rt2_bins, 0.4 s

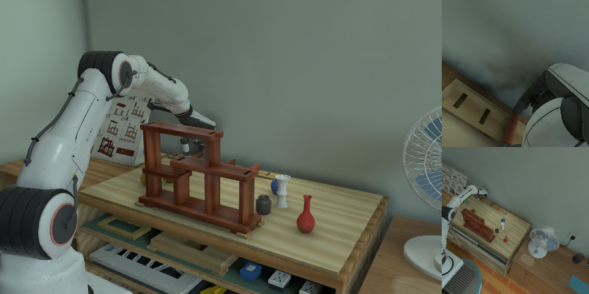R 855 223 41, 7 -1 -100, 100 0 7, 33, tips 22 28 176, 21 103 178, 9 61 97, -14 57 87, -30 57 77. Base. Camera -297 -606 475, 82 51 -28, 53 -85 0

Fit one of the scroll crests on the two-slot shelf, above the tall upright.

0 128 128 130 128 128 128 222 128 128 128 128 128 128 128 128 123 127 129 124 127 129 125 128 128 128
